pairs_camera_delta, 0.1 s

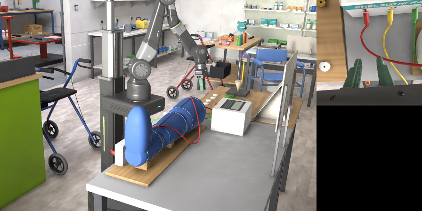R 269 -101 2107, 12 96 25, -39 27 -88, 26. Base. Camera 737, 3 -95 -31

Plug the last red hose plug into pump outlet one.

done
